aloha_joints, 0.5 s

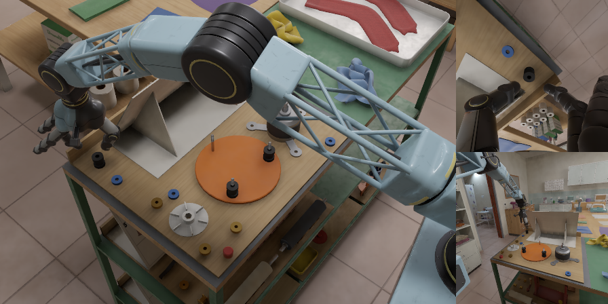R joints -6 64 -9 61 4 51 -30, 955 3 94, 8 -9 -99, 87 50 3, 46, tips 0 -35 175, 30 123 158, 0 33 178, -30 125 157. Torso joints 629. Camera 212 578 1102, 33 -55 -77, -86 -51 0
[-0.107, 1.116, -0.157, 1.056, 0.063, 0.896, -0.515, 0.30, 0.000, -0.035, 0.175, 0.030, 0.123, 0.158, 0.000, 0.033, 0.178, -0.030, 0.125, 0.157, 0.629]

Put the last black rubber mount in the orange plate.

[-0.103, 1.114, -0.155, 1.063, 0.064, 0.882, -0.519, 0.30, 0.000, -0.035, 0.176, 0.030, 0.126, 0.156, 0.000, 0.034, 0.178, -0.030, 0.124, 0.157, 0.629]
